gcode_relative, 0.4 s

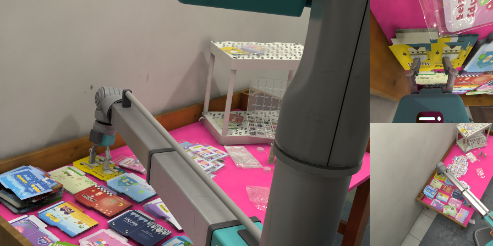R 957 427 438, -15 12 -98, -64 -77 1, 44. Camera -354 284 1154, 92 -6 -39, -3 -99 10

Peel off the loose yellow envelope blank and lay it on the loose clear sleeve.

G91 G1 X0.6 Y0.8 Z-0.5 A-0.3 B-0.4 C0.0 S44.2
